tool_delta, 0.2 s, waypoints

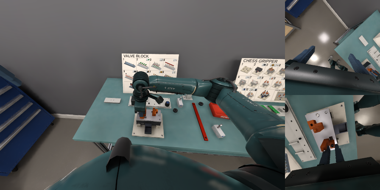R -6 430 293, 0 100 0, -10 0 -99, 16. L -460 187 217, -13 97 22, 87 0 50, 110. Base. Head -10 45. Camera 1396, 0 71 71, 100 0 0

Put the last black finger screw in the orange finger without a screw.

R499498477500500500500 L500500500
